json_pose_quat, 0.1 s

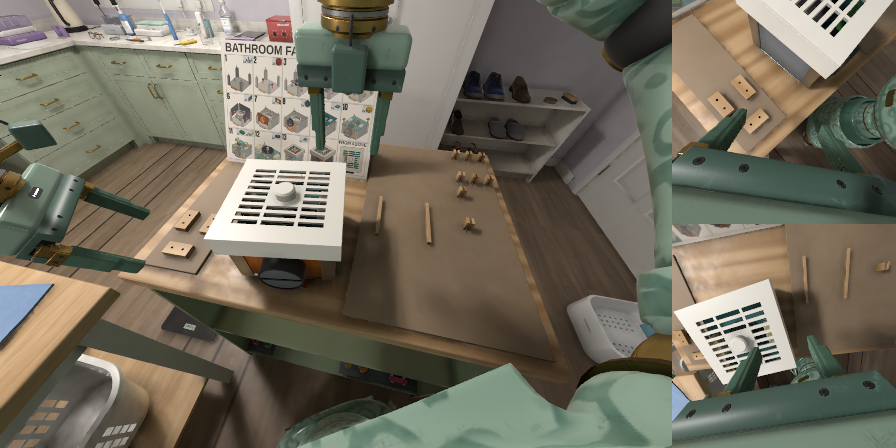R 457 -121 1096, 1 1 -100, -41 -91 -1, 64. L 472 211 986, 7 -53 -85, -99 -14 0, 100. Base. Head -17 50. Camera 187 -22 1261, 61 -19 -77, -29 -96 0
{"right": {"position": [0.457, -0.121, 1.096], "rotation": [0.005, -0.978, 0.210, -0.004], "gripper": 0.064}, "left": {"position": [0.472, 0.211, 0.986], "rotation": [0.182, 0.725, -0.630, 0.209], "gripper": 0.100}, "base": [0.000, 0.000, 0.000], "head": [-0.296, 0.874]}

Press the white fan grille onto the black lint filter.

{"right": {"position": [0.445, -0.158, 1.102], "rotation": [0.003, -0.975, 0.223, -0.004], "gripper": 0.068}, "left": {"position": [0.472, 0.223, 0.993], "rotation": [0.182, 0.725, -0.631, 0.208]}}
